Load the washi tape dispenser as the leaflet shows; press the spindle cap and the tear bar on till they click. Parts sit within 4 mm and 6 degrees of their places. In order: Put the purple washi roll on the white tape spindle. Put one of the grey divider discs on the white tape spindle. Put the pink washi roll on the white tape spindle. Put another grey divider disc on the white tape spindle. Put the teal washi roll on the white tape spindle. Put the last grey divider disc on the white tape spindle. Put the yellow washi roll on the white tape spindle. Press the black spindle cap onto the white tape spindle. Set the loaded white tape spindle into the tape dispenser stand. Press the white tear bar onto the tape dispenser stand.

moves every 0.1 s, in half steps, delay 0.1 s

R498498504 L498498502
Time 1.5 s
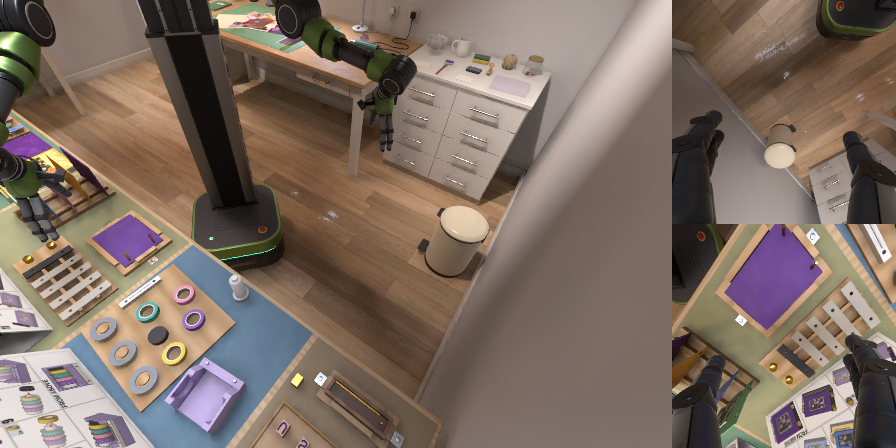C550 R332650388500600500523500403126t500425646i512574647m488574647e328564451 L542650480500600500476500597126t500575645i512426647m488426647e477575513

B502500501
B506501503
B512503507
B519504511
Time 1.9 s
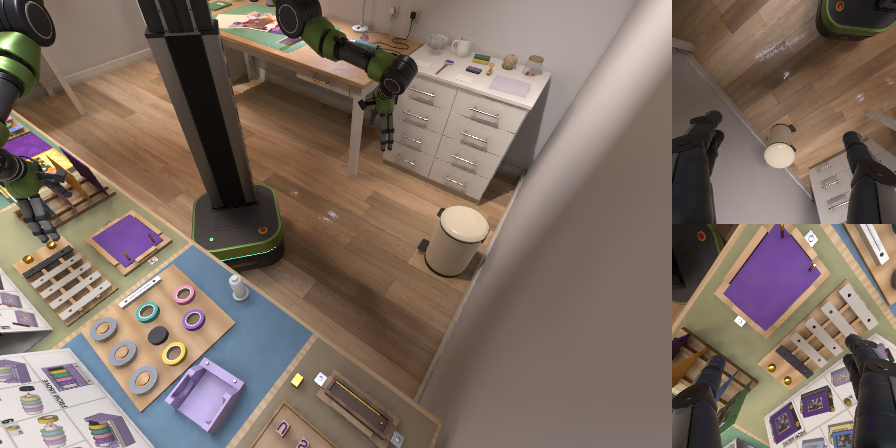C550 R333650386500600500524500403126t500425646i512574647m488574647e329564450 L542650480500600500476500597126t500575645i512426647m488426647e478575512

B525505514
B531507517
B536508520
B540509523
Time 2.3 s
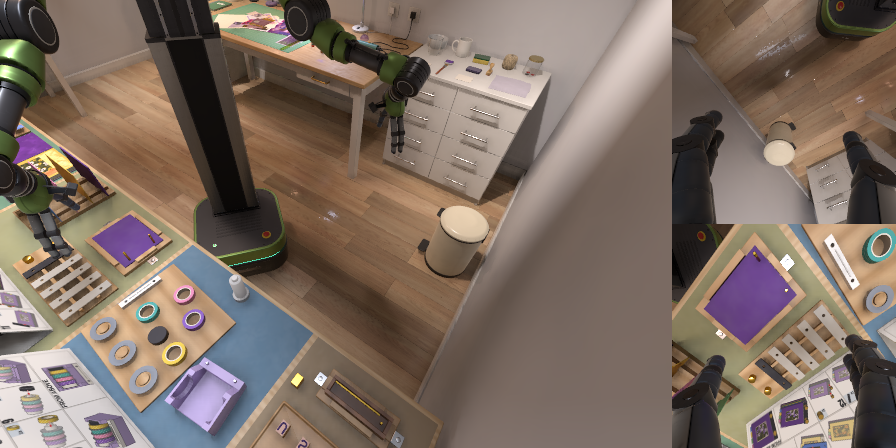C550 R347650374500600500528500404126t500425646i512574647m488574647e338564439 L551650477500600500471500596126t500575645i512426647m488426647e484575507

B543510525
B547511527
B550511528
B551512529
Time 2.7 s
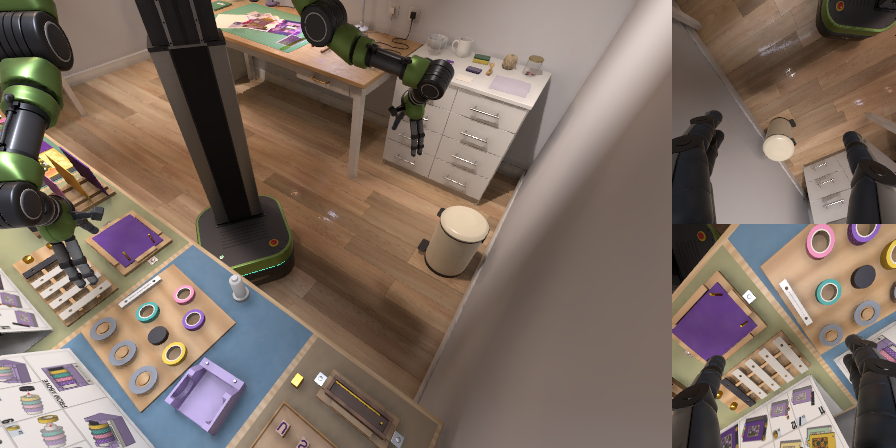C550 R369650355500600500535500406126t500425646i512574647m488574647e355564420 L565650473500600500464500593126t500575645i512426647m488426647e496575498

B552512530
B553512530
B553512530
B551512529
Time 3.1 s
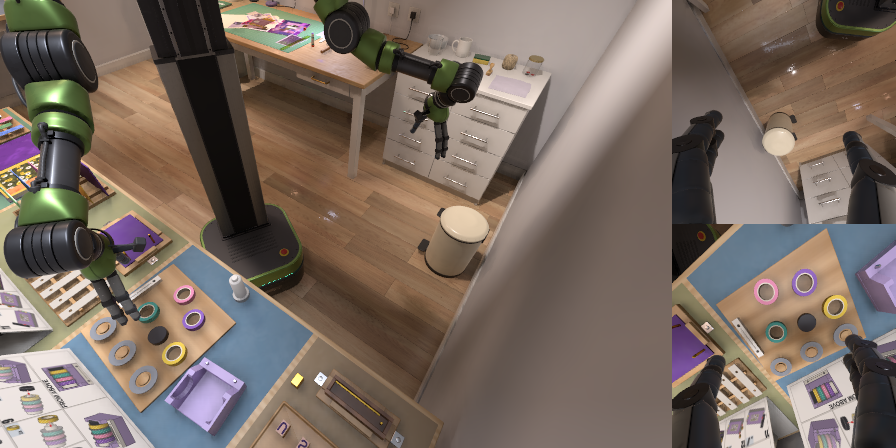C550 R398650334500600500544500410126t500425646i512574647m488574647e378564398 L583650470500600500456500590126t500575645i512426647m488426647e511575489

B549512528
B547511527
B544510525
B539509523
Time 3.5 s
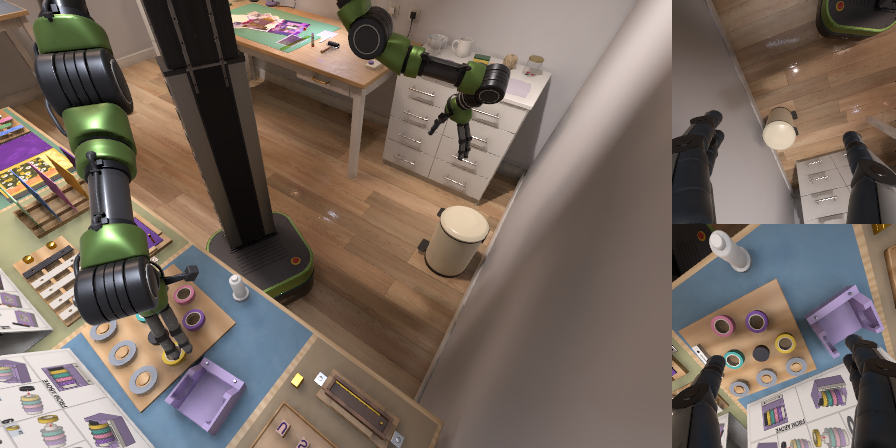C550 R426650318500600500551500414126t500425646i512574647m488574647e401565380 L599650469500600500449500586126t500575645i512426647m488426647e526575482

B535508520
B530507517
B524505513
B518504510
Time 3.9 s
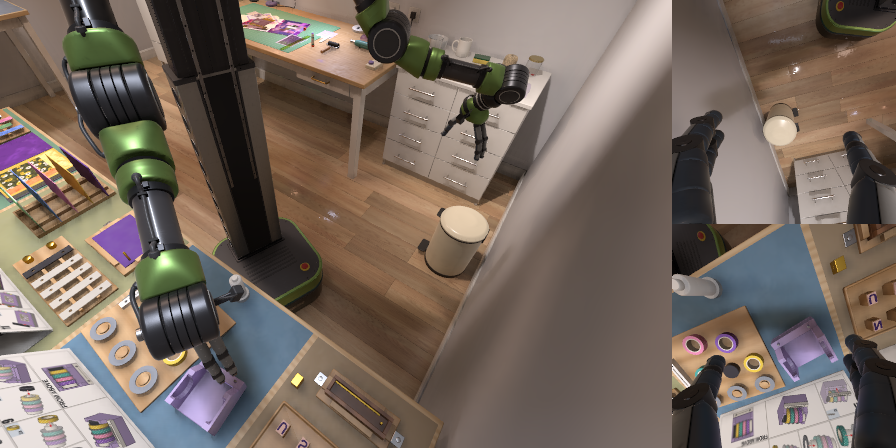C550 R447650309500600500556500417126t500425646i512574647m488574647e419565368 L610650469500600500444500583126t500575645i512426647m488426647e537575477

B512502507
B506501504
hold
hold
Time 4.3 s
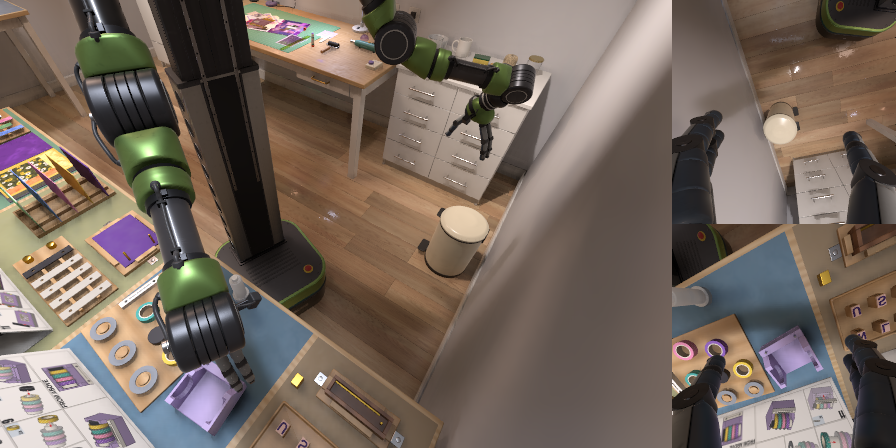C550 R453650306500600500557500418126t500425646i512574647m488574647e425565364 L613650469500600500442500582126t500575645i512426647m488426647e541575476

hold
hold
hold
hold
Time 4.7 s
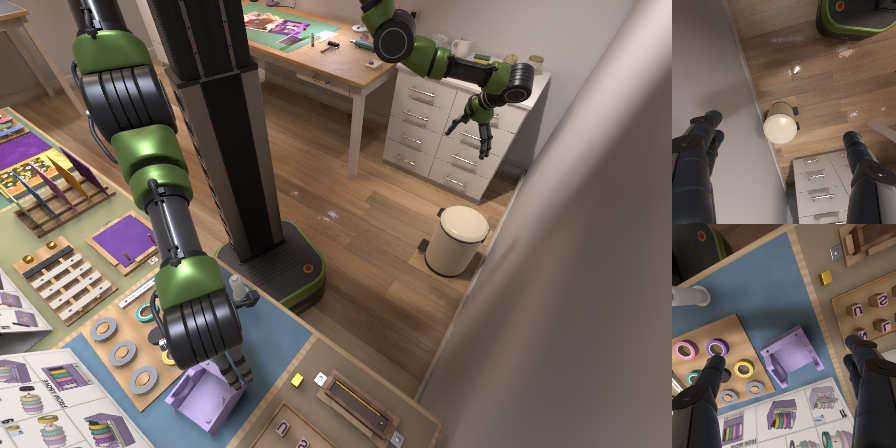C550 R452650306500600500557500418126t500425646i512574647m488574647e425564364 L613650469500600500442500582126t500575645i512426647m488426647e541575476

hold
hold
hold
R496500504500498498500t500506500i500494500m500494500
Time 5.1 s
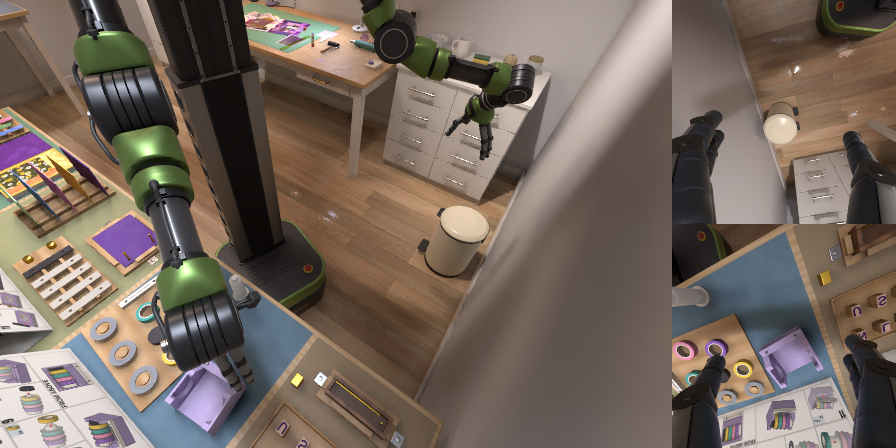C550 R452650306500600500557500418126t500425646i512574647m488574647e426564364 L613650469500600500442500582126t500575645i512426647m488426647e541575476

R496506502498494496500t500512500i500488500m500488500
R496514502496490494500t500511500i500489500m500489500 L498498500
R496520502494484492500t500511499i500490499m500490499
R494528506494478490500t500511500i500489500m500489500
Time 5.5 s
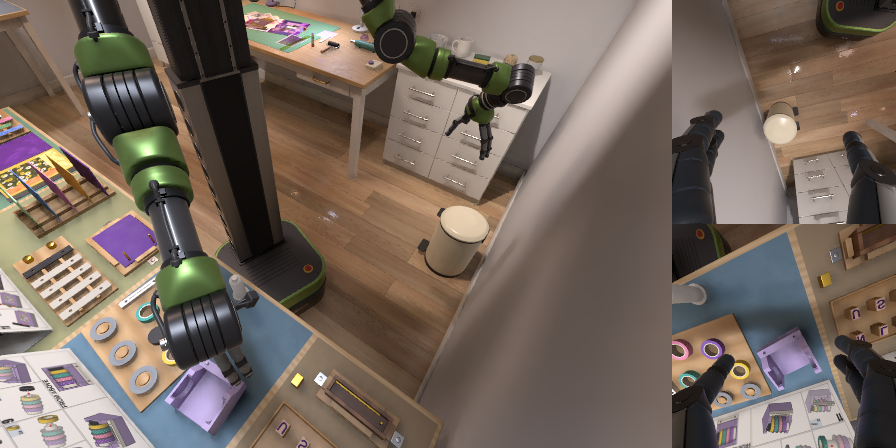C550 R452652306502600499561498420108t500437646i512562647m488562647e425565365 L613650469500600500442500582126t500575645i512426647m488426647e541575476

R494534508493472488500t500511500i500489500m500489500
R490536510491468486500t500512500i500488500m500488500
R490534510491466486500t500511500i500489500m500489500
R487532511491464488500t500504500i500497500m500497500
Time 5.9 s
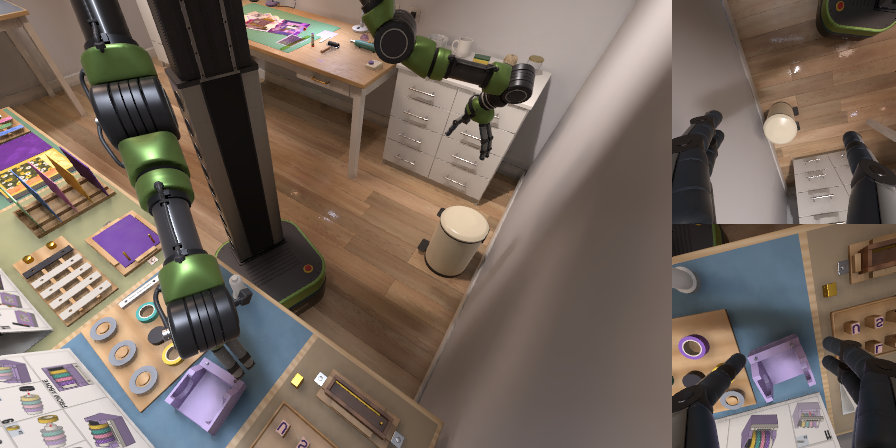C550 R452658307510599496573490432080t500451646i512548647m488548647e423570369 L613650469500600500442500582126t500575645i512426647m488426647e541575476

R487532513491464488500t500516498i500488499m500488499
R485530515492464490500t500504500i500497500m500497500
R485528517492464492500t500516498i500487499m500487499
R485524517492464494500t500495500i500502500m500502500
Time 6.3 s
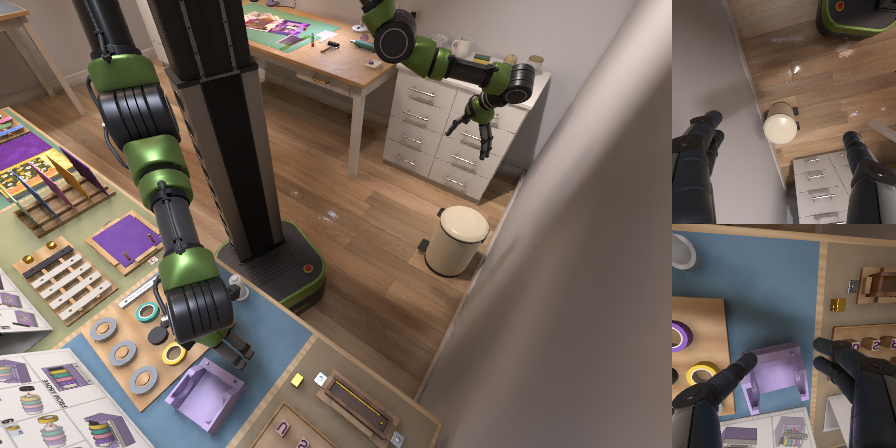C550 R450663309518598494585481450061t500462645i512540646m488540646e419577376 L613650469500600500442500582126t500575645i512426647m488426647e541575476

R483524519492464494500
R481520521492462494500t500491501
R479520523492462496500i500503500m500503500
R477518525492462498500
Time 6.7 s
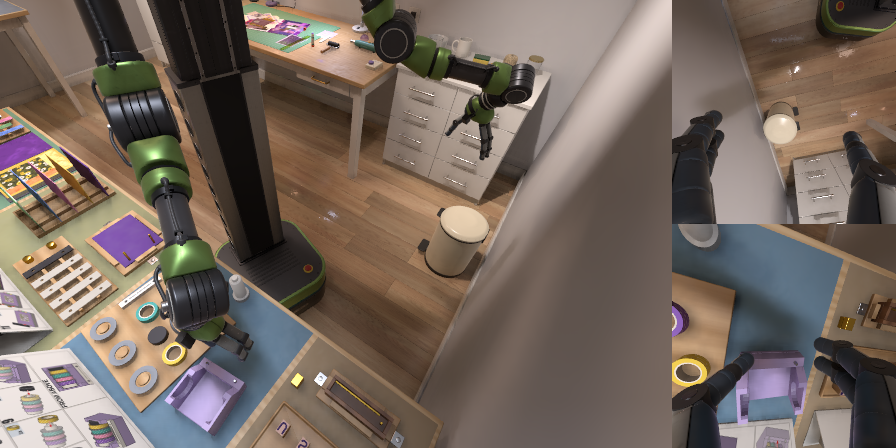C550 R447668312523597495593476472066t500458645i512541646m488541646e415582383 L613650469500600500442500582126t500575645i512426647m488426647e541575476

R477518525492464498500
R475514525494464500500
R475512525494462500500
R473512527494462502500
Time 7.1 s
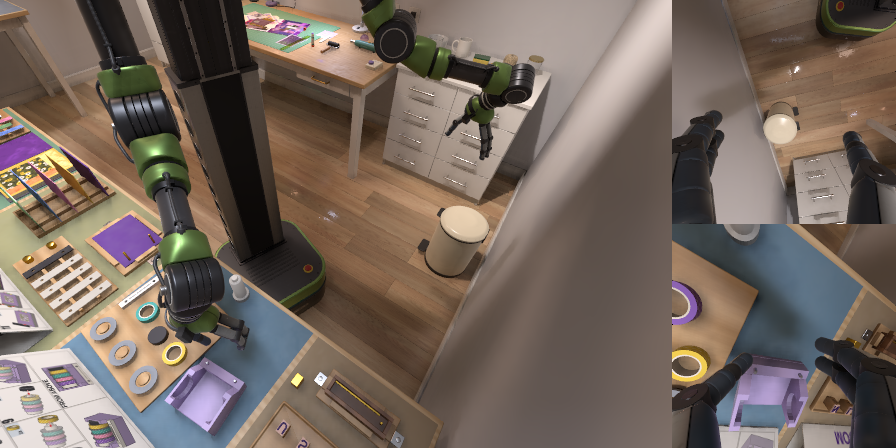C550 R443671316525597497597474495067t500457646i512542646m488542646e411587391 L613650469500600500442500582126t500575645i512426647m488426647e541575476

R469512527494462504500
R467510526494464504500
R467506526494462506500
R467506528494464506500
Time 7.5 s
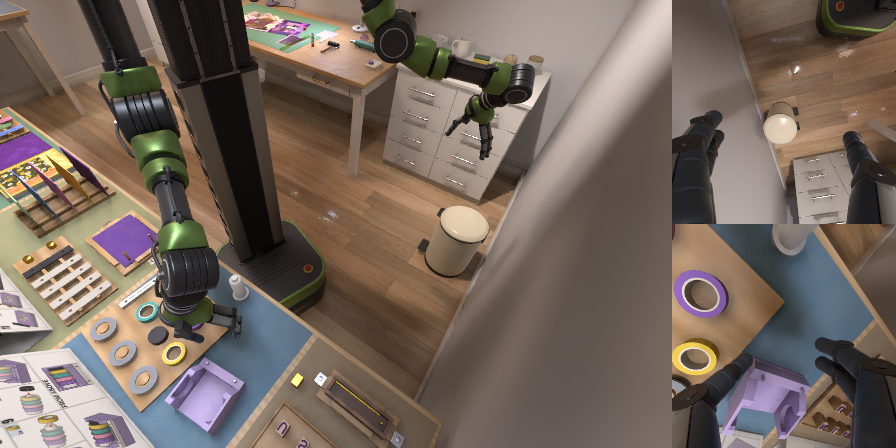C550 R438673321524597499596476518067t500457646i512542646m488542646e407590399 L613650469500600500442500582126t500575645i512426647m488426647e541575476

R467504528496462508500
R465504526496464508500
R465502526496464510500
R463500526494464510500
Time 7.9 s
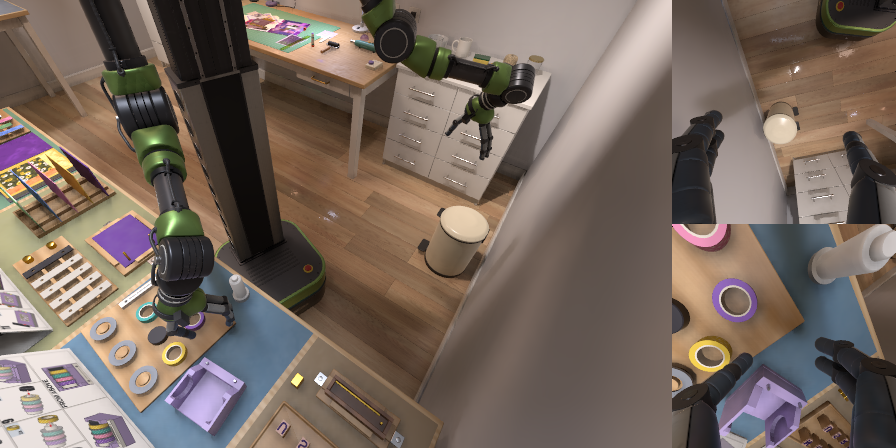C550 R432674326519598501590482540067t500457646i512542646m488542646e403593407 L613650469500600500442500582126t500575645i512426647m488426647e541575476

R463500526493464512500
R463498526495464512500
R463496526495464514500
R463492524495466514500
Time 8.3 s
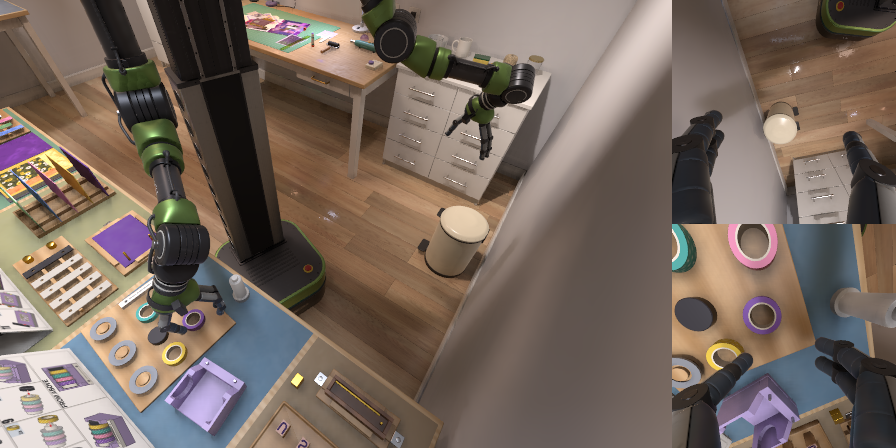C550 R426673330512599502580489559067t500457646i512542646m488542646e399594415 L613650469500600500442500582126t500575645i512426647m488426647e541575476

R463492524495468514500
R465492520495472514500
R471492517497476512500
R479492511498482508500
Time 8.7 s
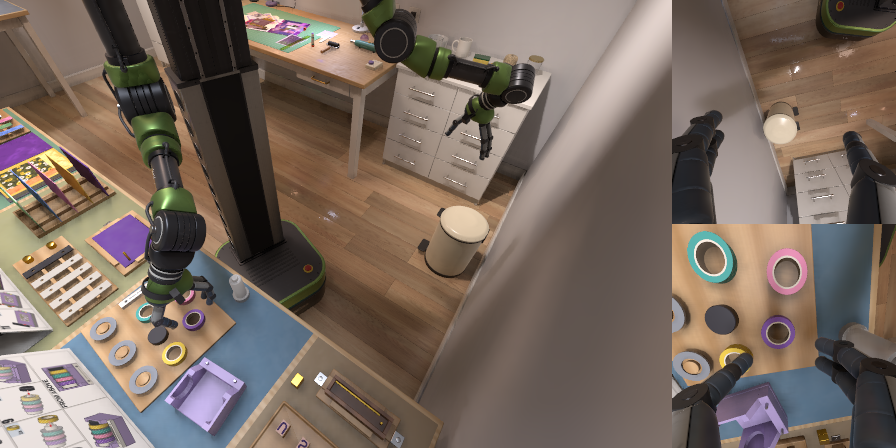C550 R420672334503600501568497574067t500457646i512542646m488542646e396595422 L613650469500600500442500582126t500575645i512426647m488426647e541575476

R486496509500488506500
hold
hold
hold
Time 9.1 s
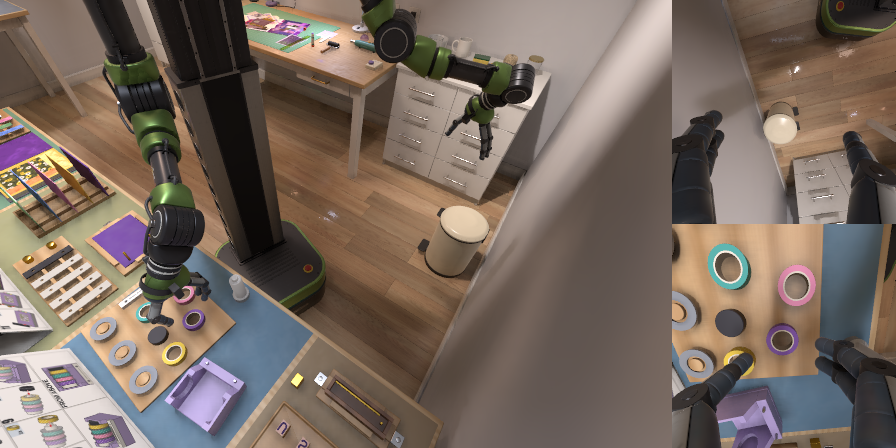C550 R418671335500600500562500578067t500457646i512542646m488542646e395595425 L613650469500600500442500582126t500575645i512426647m488426647e541575476

hold
hold
R496498502
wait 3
R496502500
R496506500
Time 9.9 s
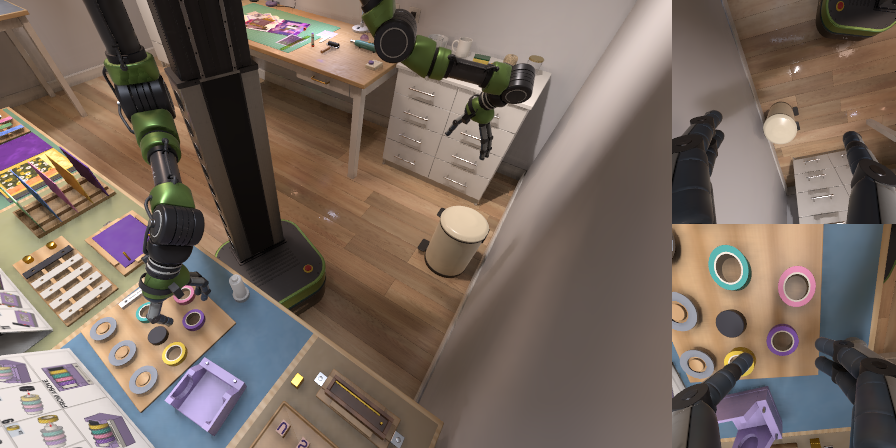C550 R417671335500600501562500578067t500457646i512542646m488542646e395595426 L613650469500600500442500582126t500575645i512426647m488426647e541575476

R496514500
R498522500
R498530498
R498536496
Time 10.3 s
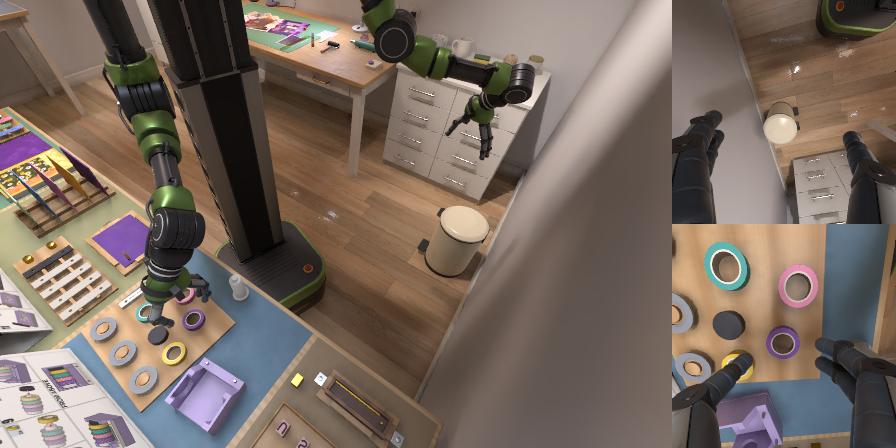C550 R417674335500600501562500578067t500457646i512542646m488542646e395595425 L613650469500600500442500582126t500575645i512426647m488426647e541575476

R498540496
R496540498
R498536500
R498530502
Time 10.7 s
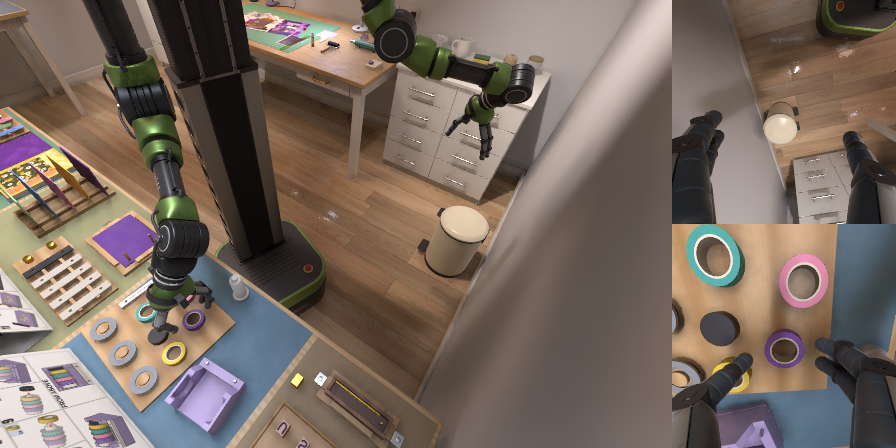C550 R417681335499600501562500578067t500457646i512542646m488542646e396595422 L613650469500600500442500582126t500575645i512426647m488426647e541575476

R500520502
R498512502
R498506500
hold
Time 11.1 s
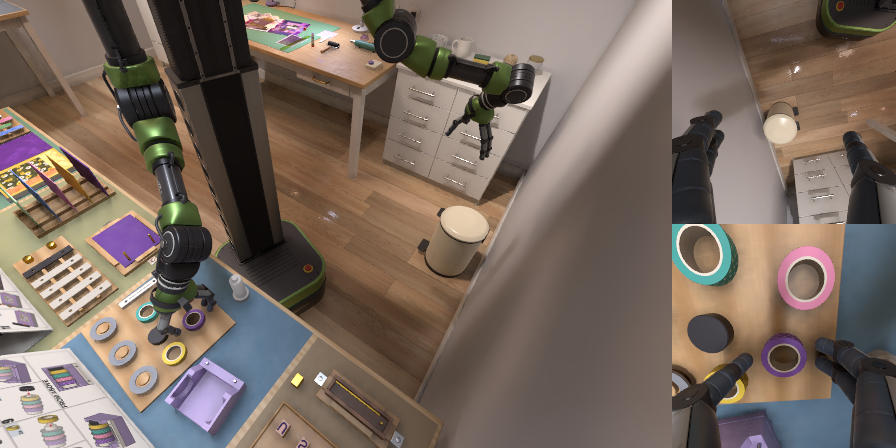C550 R417685335500600501562500578067t500457646i512542646m488542646e397595421 L613650469500600500442500582126t500575645i512426647m488426647e541575476

hold
R498500502
hold
Rt500504500i500496500m500496500
Rt500512500i500488500m500488500
Rt500512500i500488500m500488500
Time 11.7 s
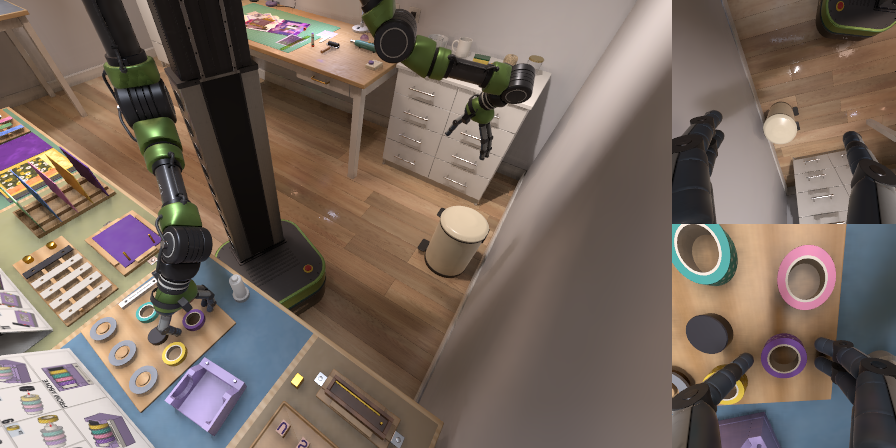C550 R417685335500600500562500578064t500459646i512540646m488540646e397595421 L613650469500600500442500582126t500575645i512426647m488426647e541575476

Rt500512500i500488500m500488500
Rt500502500i500499500m500499500
Rt500505498i500497499m500496499
Rt500510497i500494498m500492498
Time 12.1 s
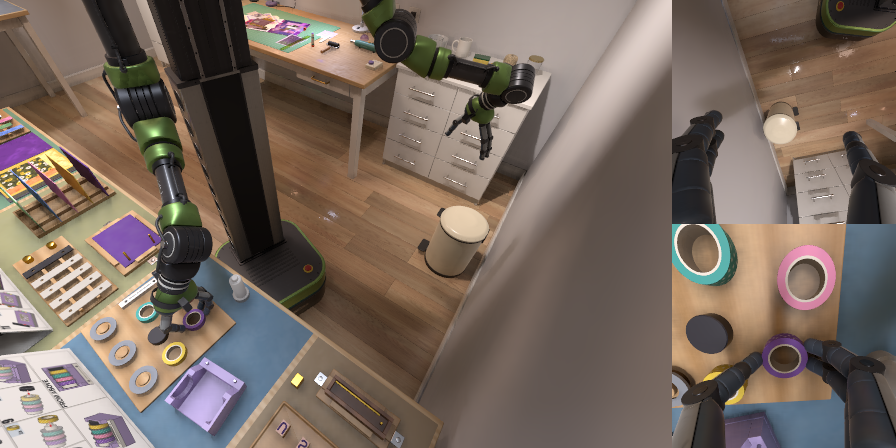C550 R417685335500600500562500578045t500468646i512530647m488531647e397595421 L613650469500600500442500582126t500575645i512426647m488426647e541575476

Rt500513496i500491498m500489498
Rt500512497
Rt500512497i500490498m500488497
hold
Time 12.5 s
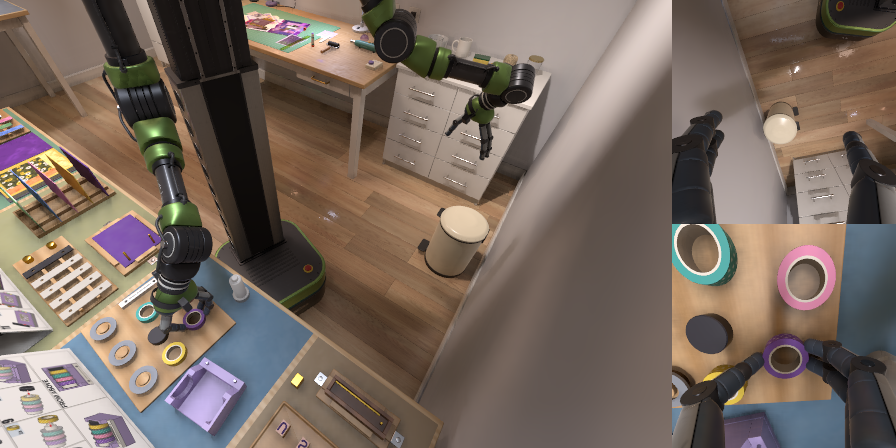C550 R417685335500600501562500578042t500471645i512529646m488531646e397595421 L613650469500600500442500582126t500575645i512426647m488426647e541575476

hold
R498494500
R498488500
R498478500
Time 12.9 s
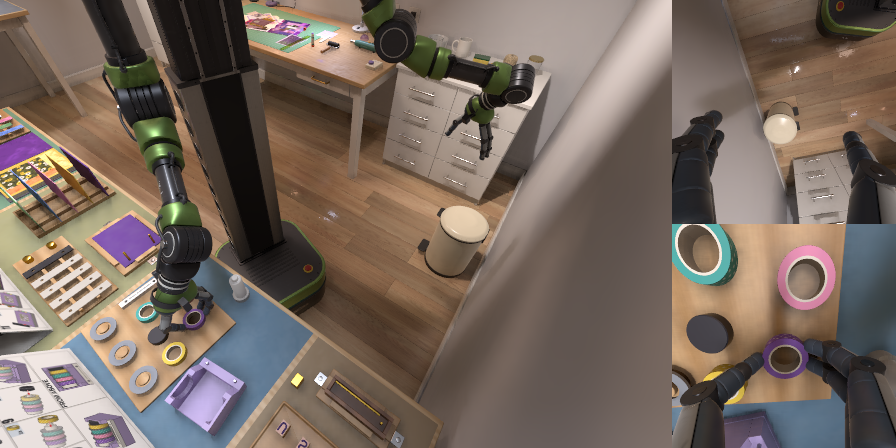C550 R417685335500600501562500578042t500470645i512529646m488530646e397595421 L613650469500600500442500582126t500575645i512426647m488426647e541575476

R498466502
R500452502
R504444506
R510440510
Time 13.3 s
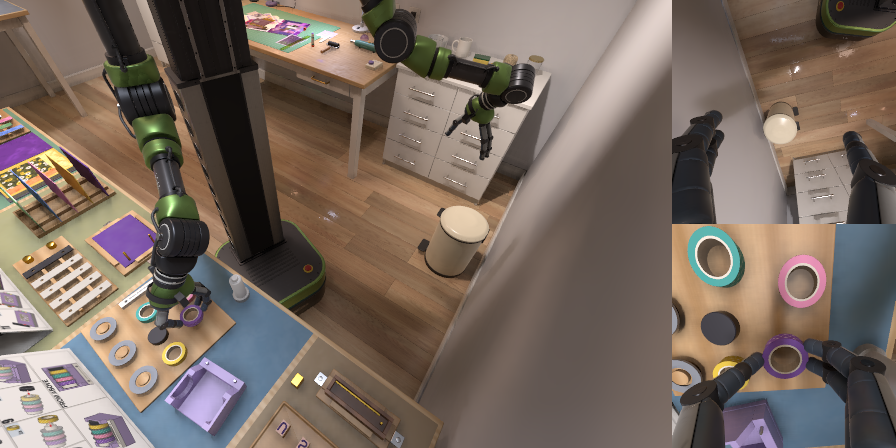C550 R417678335500600500562500578042t500470645i512529646m488530646e396595423 L613650469500600500442500582126t500575645i512426647m488426647e541575476

R515438515
R523440517
R529446521
R535454528
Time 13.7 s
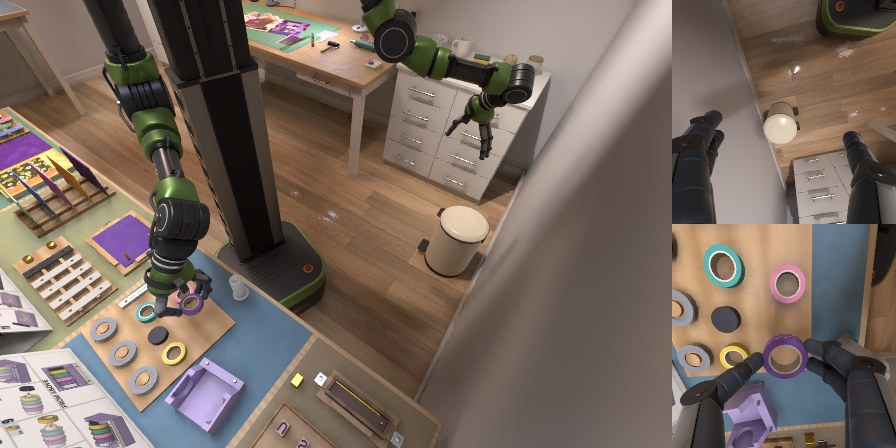C550 R421668337499600500562500578042t500470645i512529646m488530646e394595426 L613650469500600500442500582126t500575645i512426647m488426647e541575476

R539460530
R542470534
R546478538
R548488540
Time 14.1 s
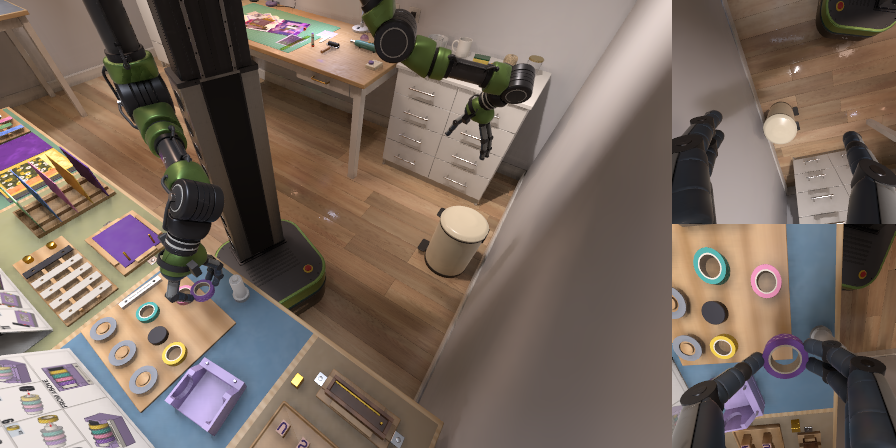C550 R428661343499600500562500578042t500470645i512529646m488530646e393595428 L613650469500600500442500582126t500575645i512426647m488426647e541575476

R548494542
R548500540
R544506536500500498500
R535516526
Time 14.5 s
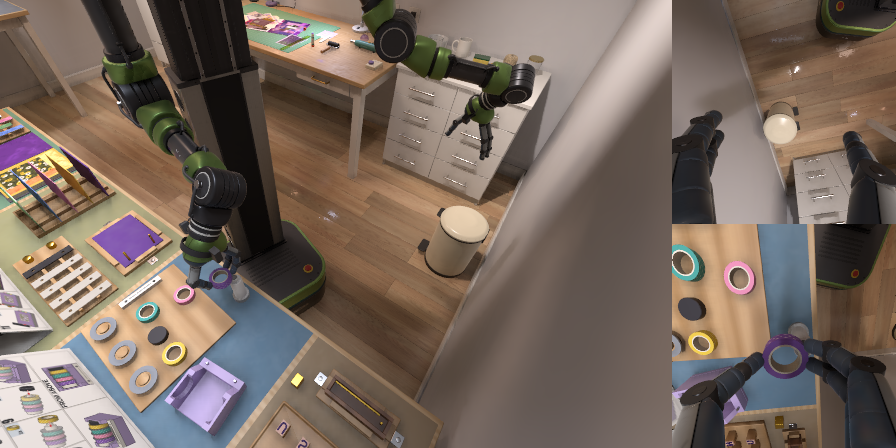C550 R437660350499600500562500578042t500470645i512529646m488530646e392595428 L613650469500600500442500582126t500575645i512426647m488426647e541575476

R521522517
R510522508
R504518504
hold
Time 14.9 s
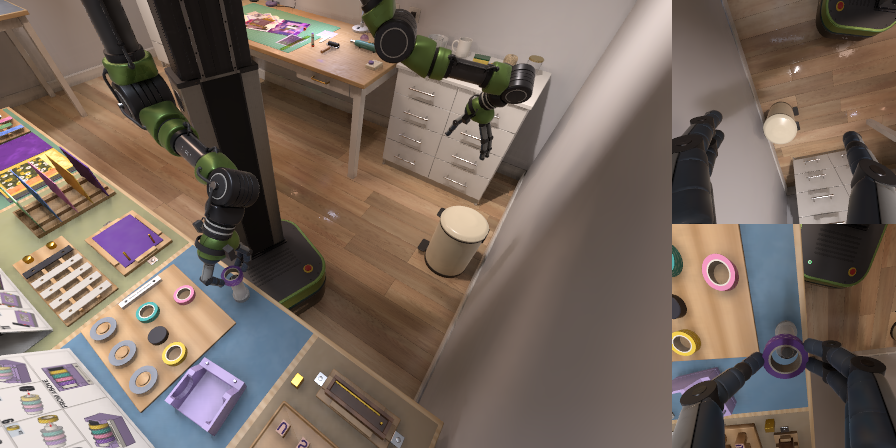C550 R442664353500600500562500578042t500470645i512529646m488530646e393595428 L613650469500600500442500582126t500575645i512426647m488426647e541575476

R498504500
hold
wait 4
R496500502502500498500
R498502502502500496500
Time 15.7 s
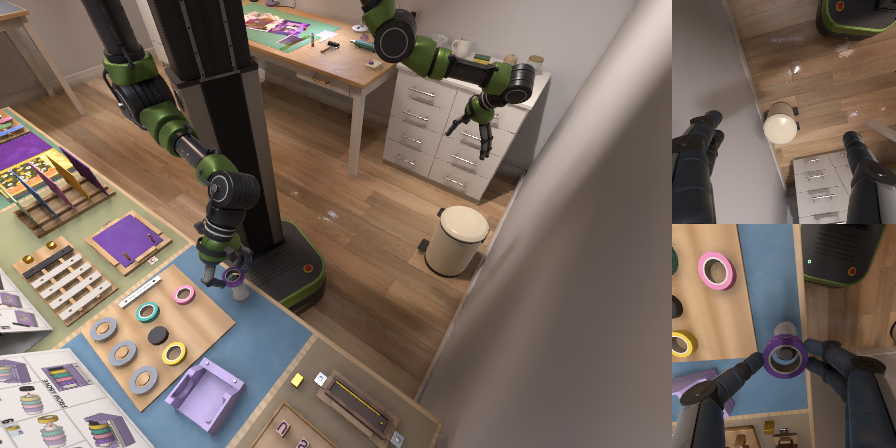C550 R442665353500600500562500578042t500470645i512529646m488530646e393595427 L613650469500600500442500582126t500575645i512426647m488426647e541575476

R498502502502500496500
R498504502
R498504502
R498504502
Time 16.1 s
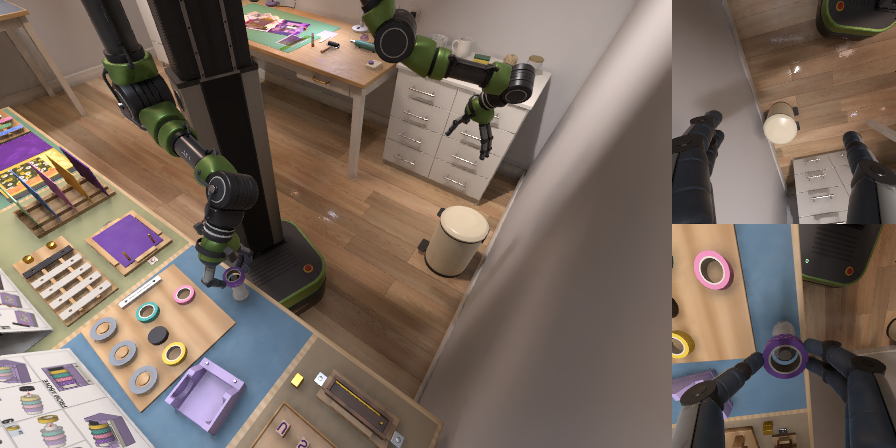C550 R442665353502600501562498578042t500470645i512529646m488530646e393595428 L613650469500600500442500582126t500575645i512426647m488426647e541575476

R498504502
R498504500
R498506500
hold
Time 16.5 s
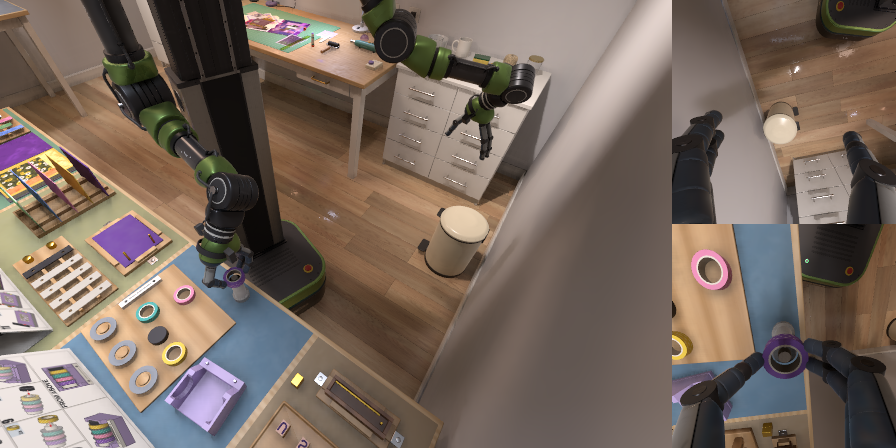C550 R442666353502600501562498578042t500470645i512529646m488530646e393595427 L613650469500600500442500582126t500575645i512426647m488426647e541575476

R496506500
R496508500
R496512500
R498512500
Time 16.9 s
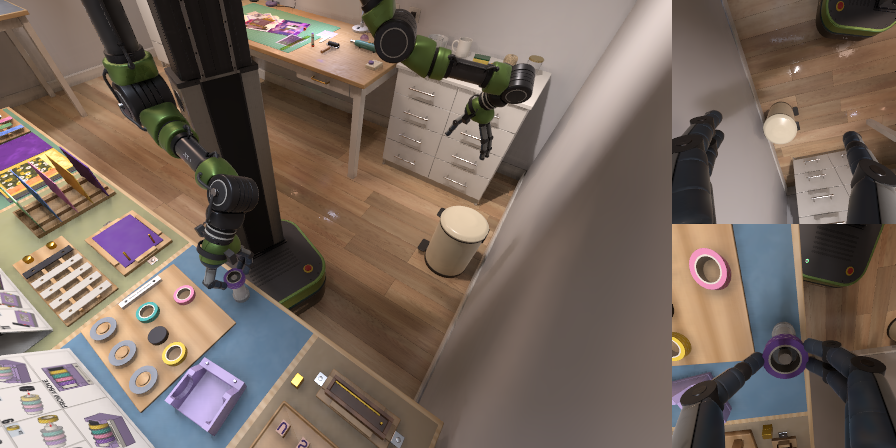C550 R442667353502600501562498578042t500470645i512529646m488530646e393595427 L613650469500600500442500582126t500575645i512426647m488426647e541575476

R498512500
R498514500
R498514502
R498512502
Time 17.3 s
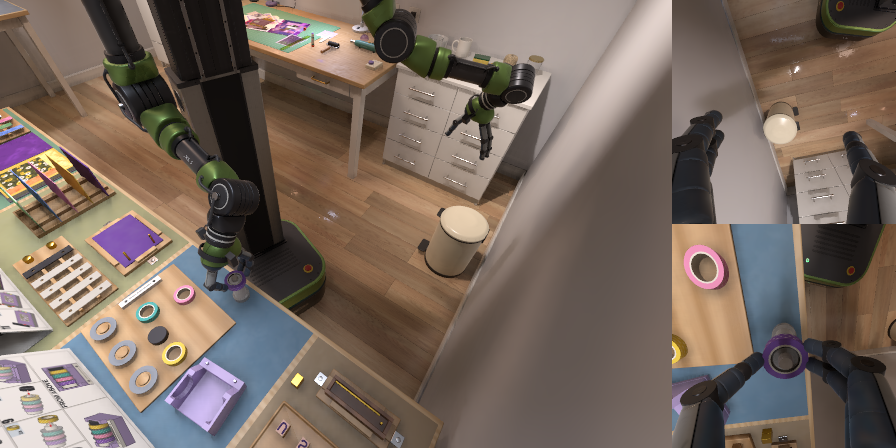C550 R442670353502600501562498578042t500470645i512529646m488530646e394595427 L613650469500600500442500582126t500575645i512426647m488426647e541575476

R498512502
R498512500
R498512500
R498512500
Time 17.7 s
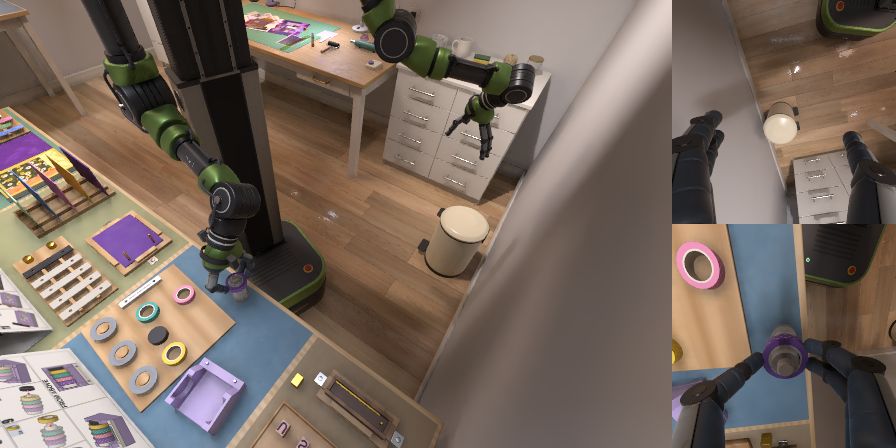C550 R442672353502600501562498578042t500470645i512529646m488530646e394595426 L613650469500600500442500582126t500575645i512426647m488426647e541575476

R498514502t500511498m500488497
R498514502
R498514502
R498514502
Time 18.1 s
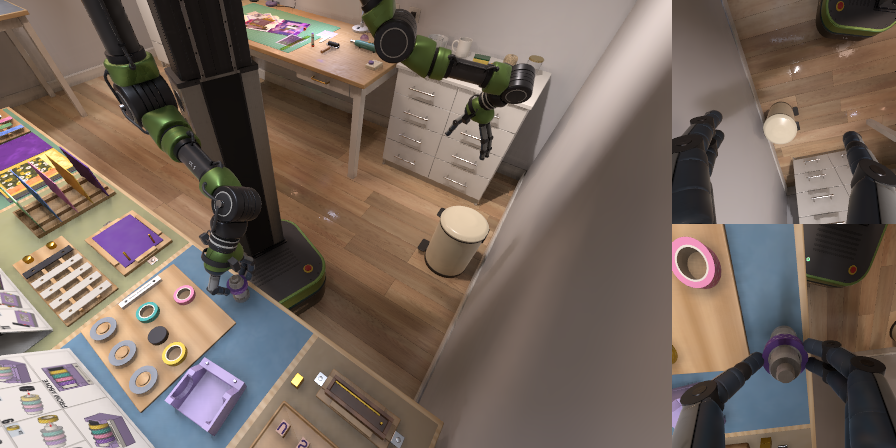C550 R442675353502600501562498578042t500470645i512529646m488530646e395595426 L613650469500600500442500582126t500575645i512426647m488426647e541575476

R496514502
R496514500
R496514500
R496512500
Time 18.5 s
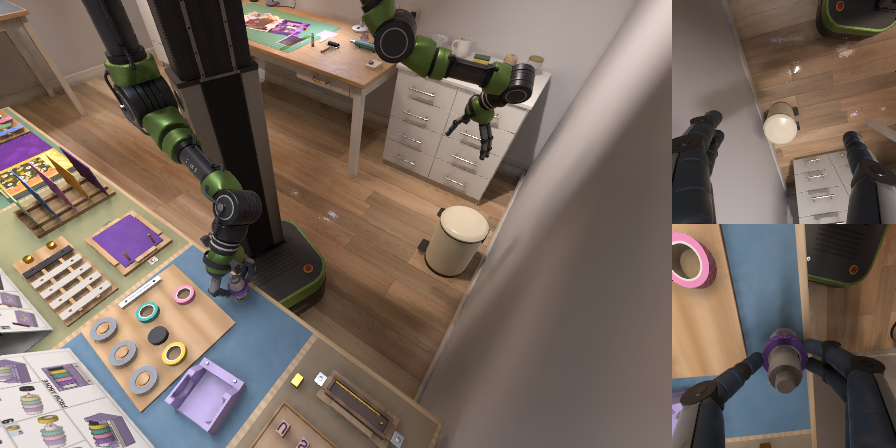C550 R442677353502600501562498578042t500470645i512529646m488530646e395595426 L613650469500600500442500582126t500575645i512426647m488426647e541575476

R498512500
R498512500
R496512500
R496512500
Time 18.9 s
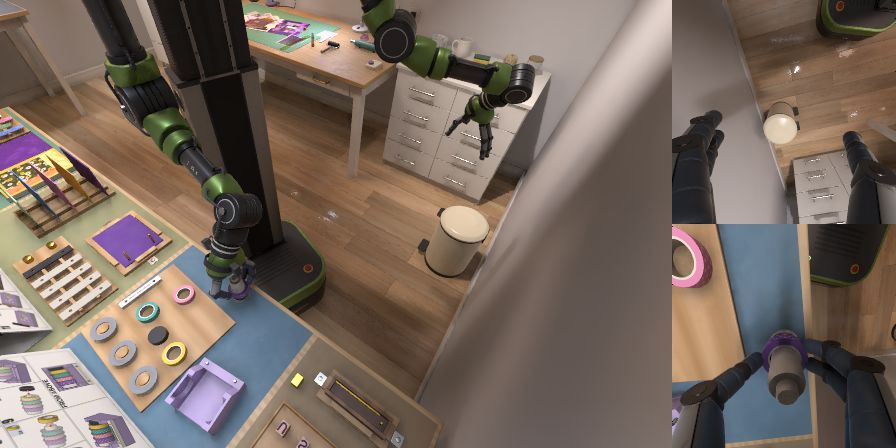C550 R442680353502600501562498578042t500470645i512529646m488530646e396595425 L613650469500600500442500582126t500575645i512426647m488426647e541575476

R496512500
R498512500
R498510500
R498506500
